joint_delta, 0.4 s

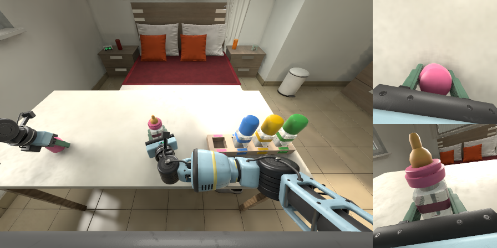R joints 81 5 -92 90 -28 -65 -90, 559 130 54, 91 37 -17, 37 -93 0, 51. L joints 41 65 -9 91 64 -75 5, 508 553 18, 34 0 -94, 0 -100 0, 55. Torso joints 384. Base. Head 0 49. Camera 201 0 504, 66 0 -75, 0 -100 0

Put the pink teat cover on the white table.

R500500500500500500500489 L499498499497498503498489 B500500500
